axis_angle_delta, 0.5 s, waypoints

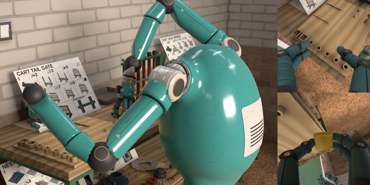R 290 150 968, -2 44 -90, -90 37 20, 34, tips 0 -26 145, 12 26 147, -12 26 146. L 418 408 1001, 45 -58 -68, -80 -60 -2, 60, tips 0 39 145, 12 -38 146, -12 -38 146. Base. Camera -696 1328 1523, 58 -77 -28, -80 -60 -1

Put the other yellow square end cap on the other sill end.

right position: -0.4 -1.1 0.3; rotation: 0.39 0.24 -0.89 4.1; gripper: 2.0; thumb: 0.0 1.9 -0.7; index: 0.0 -1.6 -0.4; middle: 0.0 -1.4 -0.4
left position: 0.0 0.0 0.0; gripper: 6.0; thumb: 0.0 0.0 0.0; index: 0.0 0.0 0.0; middle: 0.0 0.0 0.0
base: 0.0 0.0 0.0
